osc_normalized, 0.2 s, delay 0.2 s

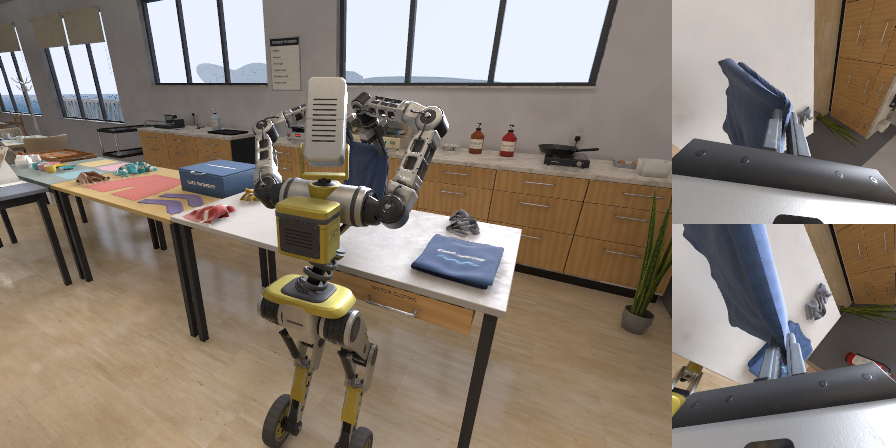R 401 -68 1218, 45 -26 -85, 73 -43 52, 8. L 503 108 1219, 45 -26 -85, 74 -43 52, 8. Base. Camera -893 -486 1448, 84 40 -37, 43 -90 1

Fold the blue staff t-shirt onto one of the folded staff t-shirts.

[0.064, -0.046, -0.001, -0.017, -0.068, 0.154, 0.88, -0.050, -0.006, -0.002, -0.017, -0.071, 0.161, 0.86, 0.000, 0.000, 0.000]
